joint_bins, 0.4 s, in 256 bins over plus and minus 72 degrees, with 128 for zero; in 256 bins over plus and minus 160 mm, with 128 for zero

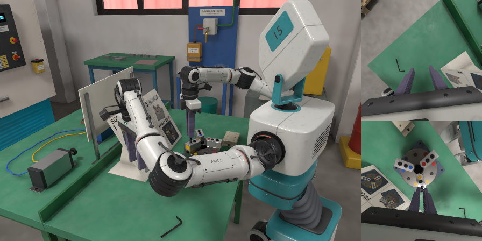R joints 111 -13 -83 62 108 -101 -162, 405 129 169, 0 0 -100, -87 50 0, 11. L joints 136 74 -107 97 106 -115 -75, 380 440 198, 0 0 -100, 99 -16 0, 50. Torso joints 278. Base. Camera -234 885 697, 61 -67 -42, -74 -67 -2

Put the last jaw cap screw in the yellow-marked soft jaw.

126 129 127 130 127 130 129 0 128 128 128 128 128 128 128 99 128 128 128 128
